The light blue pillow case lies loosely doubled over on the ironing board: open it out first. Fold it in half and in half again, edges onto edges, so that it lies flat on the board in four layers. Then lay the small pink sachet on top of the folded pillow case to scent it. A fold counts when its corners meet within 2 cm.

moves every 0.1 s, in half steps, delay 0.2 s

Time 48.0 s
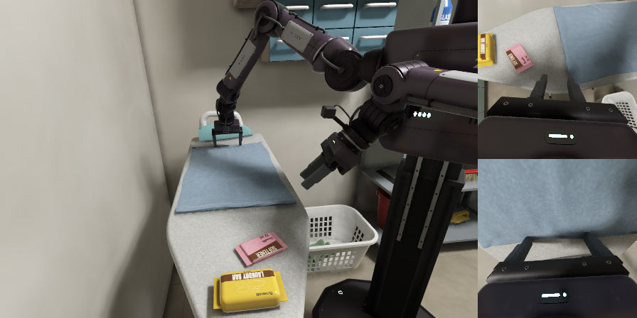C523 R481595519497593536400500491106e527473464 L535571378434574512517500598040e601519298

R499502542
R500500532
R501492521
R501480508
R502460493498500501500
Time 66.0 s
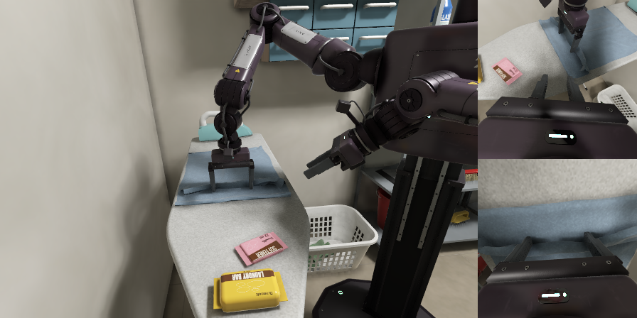C523 R489595415500600500400500491106e521476461 L538567384430564530539500592038e610523290

R500498532
R499498523
R502498512
hold
hold
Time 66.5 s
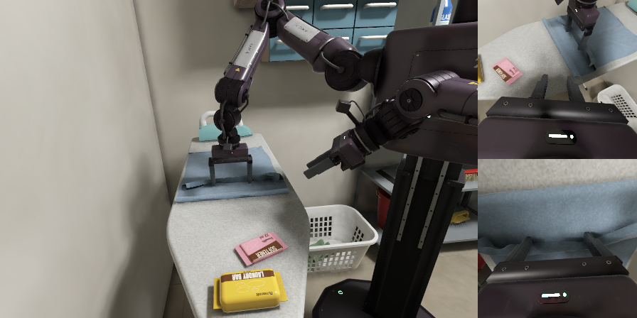C523 R488595423500600500400500491106e525472462 L538567384430564530539500592038e610523290

hold
hold
R503494508
R501488515
R500484519
R502484525
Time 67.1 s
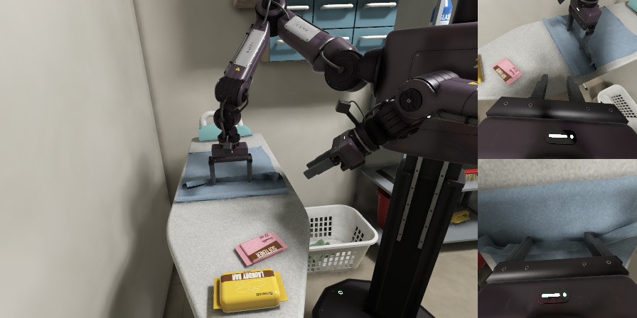C523 R488595425500600500400500491106e526471462 L538567384430565530539500592038e610523290

R500484532
R499490536
R499496536
R499504536
R499508534
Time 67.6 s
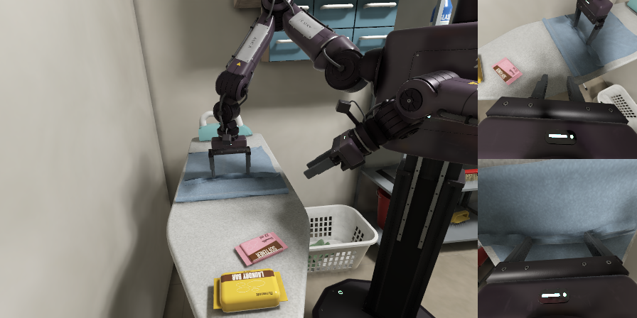C523 R488592433500600500400500491106e531467463 L539567384430564530539500592038e610523290

R499512530
R501512523
R501510516
R501504508
R503500503
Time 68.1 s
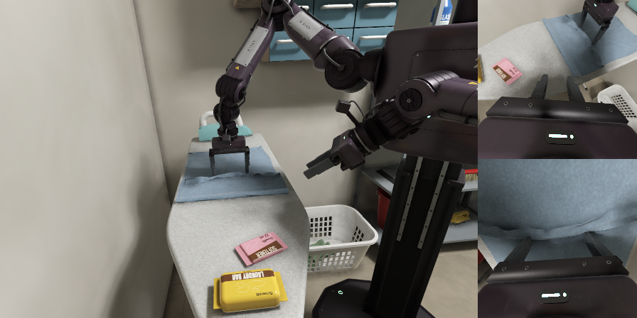C523 R487595441500600500400500491106e531467463 L538567384430565530539500592038e610523290

hold
hold
R506486498500502500497
R509474495500504500504
R516474486500508500500
R528480476500510500506
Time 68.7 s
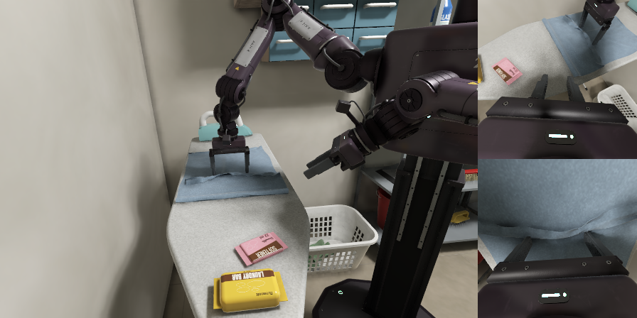C523 R487594441500600500400500492106e532467463 L538567384430565530539500592038e610523290

R539488464500512500500
R542496456498512501500
R537506465500510500500e492504496
R524514477500506500500
R513520489
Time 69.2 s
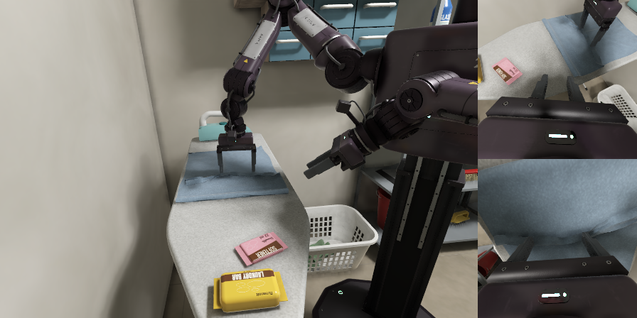C523 R495590433500600500400500502098e536464464 L538567384430564530539500592038e610523290

R506520498
R502516506
R502508512
R503500516
R502494518
